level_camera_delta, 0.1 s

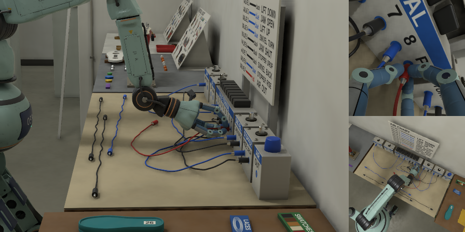R 155 509 1653, 93 36 3, 21 -47 -86, 7, tips 0 -13 145, 9 5 144, -10 7 144. Base. Camera 1344, 1 28 96, 100 -2 0

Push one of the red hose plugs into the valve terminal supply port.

R506500500500500500499t500518489i479488485m522486484 B500500500
